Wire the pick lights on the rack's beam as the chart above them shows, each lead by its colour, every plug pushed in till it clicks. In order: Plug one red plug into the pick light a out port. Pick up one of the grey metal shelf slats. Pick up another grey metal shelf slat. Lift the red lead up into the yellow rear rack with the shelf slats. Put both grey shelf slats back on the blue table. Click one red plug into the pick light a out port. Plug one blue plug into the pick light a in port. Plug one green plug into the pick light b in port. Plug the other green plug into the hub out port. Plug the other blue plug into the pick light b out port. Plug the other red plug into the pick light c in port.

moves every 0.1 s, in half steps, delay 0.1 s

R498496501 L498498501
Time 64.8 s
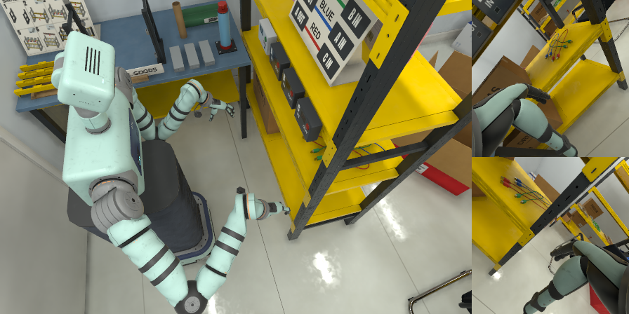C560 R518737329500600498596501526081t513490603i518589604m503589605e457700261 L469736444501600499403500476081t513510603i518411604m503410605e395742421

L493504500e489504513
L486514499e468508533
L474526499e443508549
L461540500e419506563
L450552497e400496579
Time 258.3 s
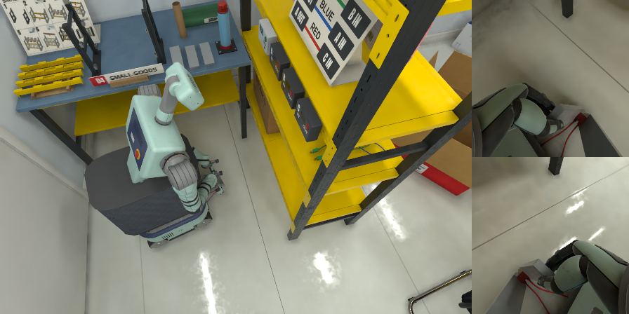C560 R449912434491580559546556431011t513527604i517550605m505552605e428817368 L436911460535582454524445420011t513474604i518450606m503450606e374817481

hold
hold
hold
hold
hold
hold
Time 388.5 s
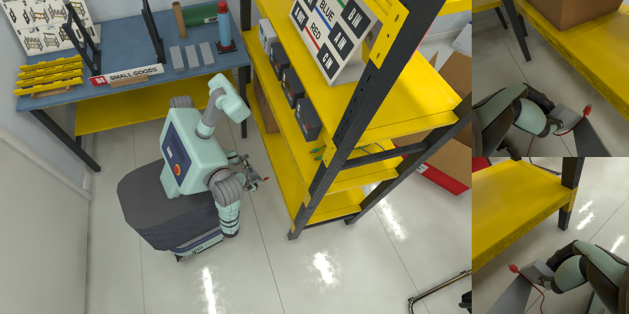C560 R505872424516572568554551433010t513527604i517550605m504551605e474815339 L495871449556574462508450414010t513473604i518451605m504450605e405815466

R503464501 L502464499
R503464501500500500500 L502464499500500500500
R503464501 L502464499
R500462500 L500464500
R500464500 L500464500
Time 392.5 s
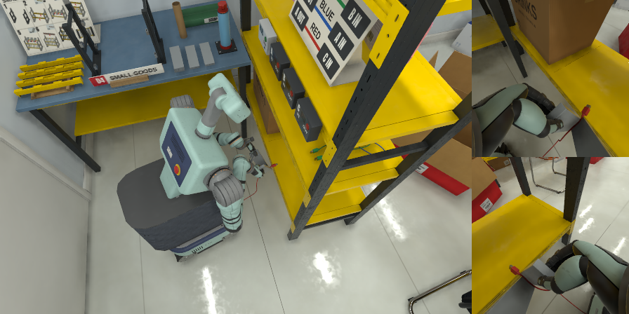C560 R513832427523569568555549432010t513528604i517550605m504551605e478816346 L505832452558572462503452412010t513473604i518451605m504450605e419815473

hold
hold
hold
hold
hold
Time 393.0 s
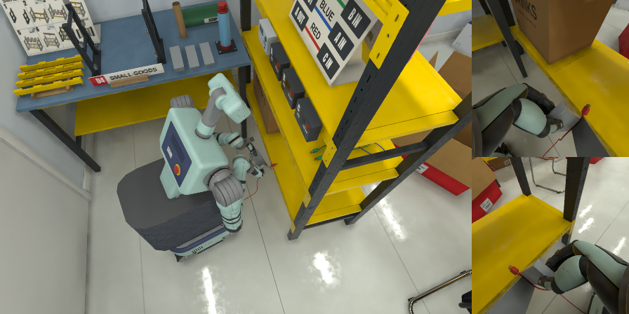C560 R513832427523569568555549432010t512528604i517550605m504551605e478816346 L505832452558572462503452412010t513473604i518451605m504450605e419815473

hold
R503496501 L503496501
R505496501 L508496502499502498500
R511496503502500499500 L513496502
R517496506503502498500 L518494503498502497500
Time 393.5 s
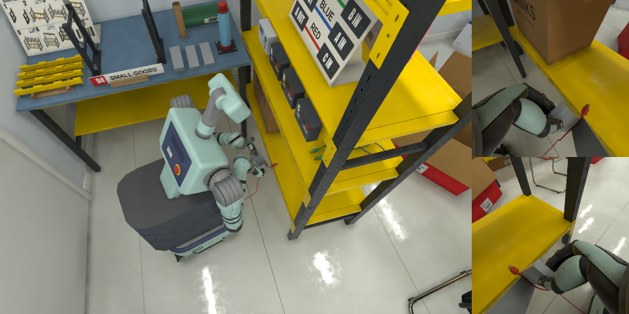C560 R515832427523569568555549432010t512528604i517550605m504551605e478816346 L506832453558572462502452412010t513473604i518451605m504450605e419815473

R522494506 L522494506500502496500
R525494506502502499500 L525496506
R525496506502502496500 L527496507501502497500
R522498506 L527496507500504496500
R522498506503500498500 L526496508
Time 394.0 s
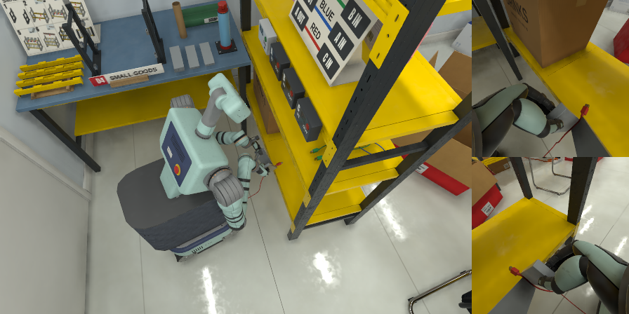C560 R521832429526568569555548432010t512528604i517550605m504551605e482816348 L513832454559571461499453412010t513473604i518451605m504450605e424815474

R522496506503502498500 L526498508500502496500
R524496505502502496500t502520492i500489496 L526498508
R523496507 L525498506500502496500
R523496507502502496500 L525498506
R523496507 L523496507500502496500
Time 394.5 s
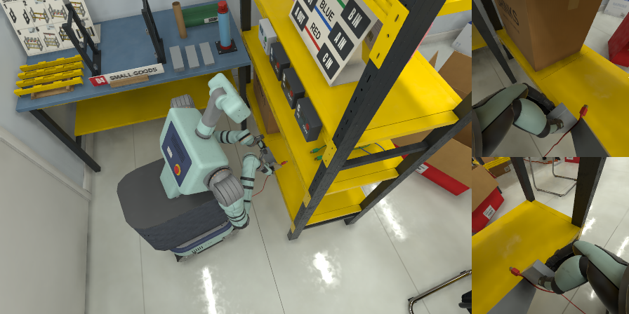C560 R528833431529566569554548431010t512528604i518550605m504552605e486816350 L521833457560569461496453412010t513473604i518451605m504450605e429815474

R521496508502500496500 L523498507500504496500
R521498508502502496500e520498507 L525498506500504496500e520496511
R522500506502502496500 L525498506500502496500e522494517
R521500504502502496500 L524500505500502496500
R520500507502502496500t503520492m500492497 L524498505501502495500e517496509
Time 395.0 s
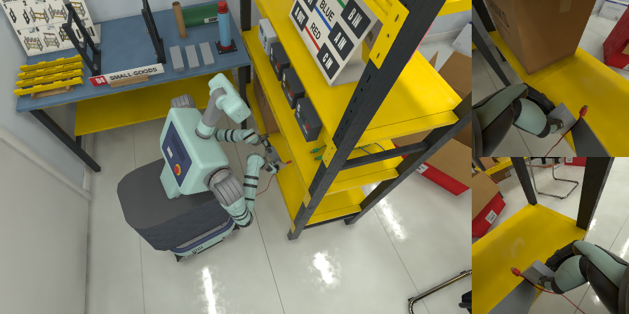C560 R535833433532565569555547430010t512528604i518550605m504552605e490815352 L528833459561568460493454412010t514473604i518451605m504450605e434814476

R520500507502502496500 L523498507501504495500
R522502506502502496500 L521502508499504494500
R522502506504502495500 L521504508499502494500
R521502508 L523502507500502496500t501479492i500510497
R521500508502500496500 L522502506501504495500m500508497
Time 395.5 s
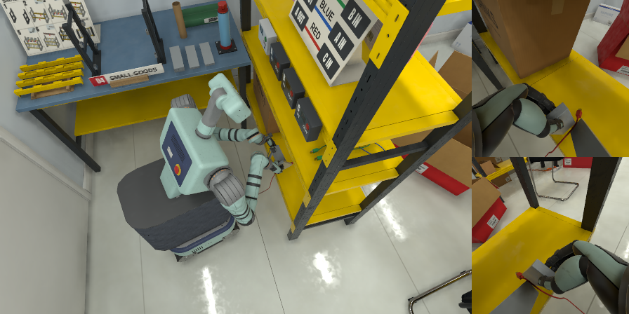C560 R542835435537563569554546430010t512528604i518550605m503552605e492815353 L535835461563566459489455411010t514473604i518451605m504450605e437813477

R520502507501502495500 L524504505
R522502506503502494500 L524504505499502494500
R523500507 L525502506499502494500
R523500507502500496500 L525500506500502496500
R522500506 L524500505500500496500
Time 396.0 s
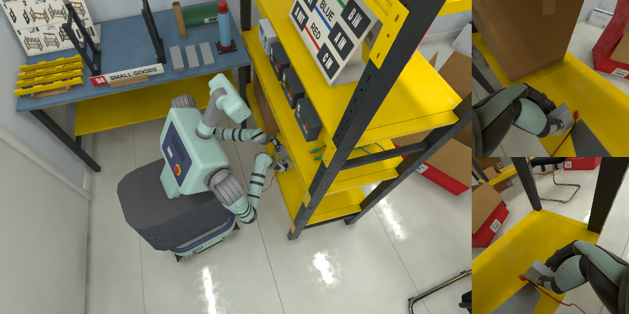C560 R549836437540561569555544429011t513528604i518550605m503552605e495815356 L542837463565564458485456411010t513473604i518451606m504450606e441813476

R522500506503500498500 L525500504500500496500
R525498506 L526498505
R525500506502498496500 L525500506501500497500
R525500506 L525500506500500496500
R524500505 L526500505
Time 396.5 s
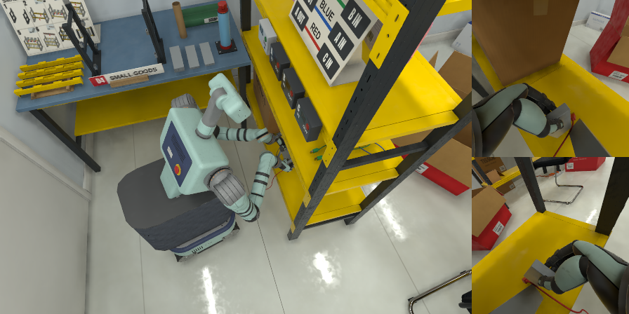C560 R556838439541559569557543430011t513528604i518550605m503552605e498814358 L550838465566563459485457411010t513473604i518451606m504450606e447811475

R525500506502500496500 L526500505500500496500
R525500506 L526498505
R526500508t504520492 L525498504
R527498507 L525498504
R526498505502500499500 L524500505500500496500
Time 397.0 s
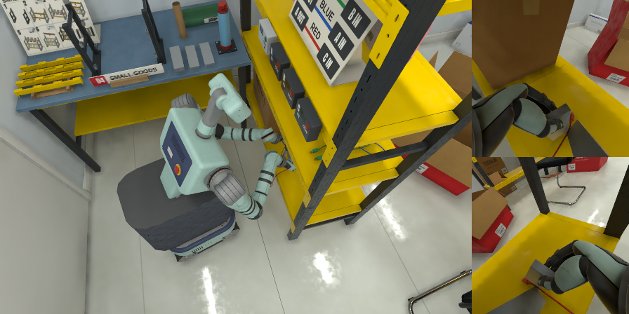C560 R564839441542558570557543430011t513528604i518550605m503552605e501813360 L558839467567561459484458411010t513473604i519451606m504449606e453809474

R526498505502500496500 L525500506m500509496
R526498508 L525498506
R525498506 L526498505
R524498505 L524498505
R519496505 L519496505
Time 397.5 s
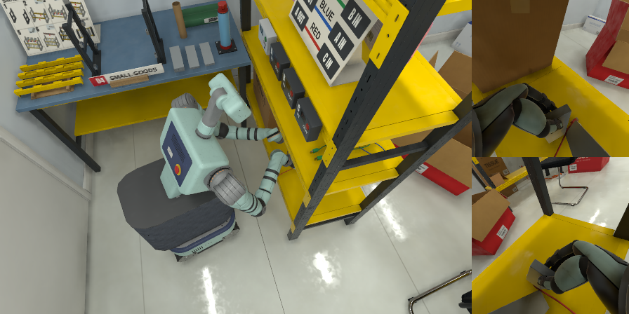C560 R572840443543557570558542430010t513528604i518550605m503552605e505811363 L566840468568561459483458411010t513473604i519451605m504449606e459806473

R514494504 L514496504
R508496502 L510494501
R503496501 L504496502499500498500
L500496500t503479492m500510496
hold
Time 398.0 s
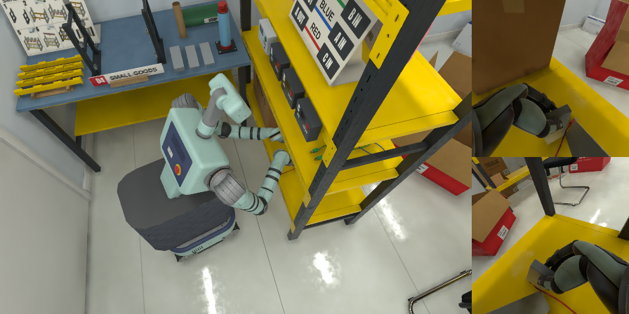C560 R575840444543557570558542430010t513528604i518550605m503552605e507810365 L569841469568560459483458411010t512473604i519451605m504449605e463804473

hold
hold
hold
hold
R498494501
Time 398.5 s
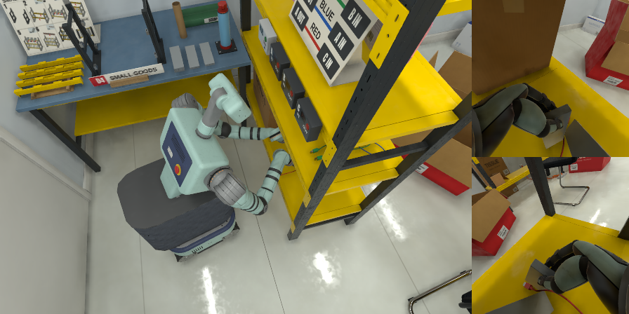C560 R575840444543557570558542430010t514528604i518550605m503551605e507810365 L569841469568560459483458411010t513472604i519451606m503450605e463804473

hold
hold
hold
hold
hold
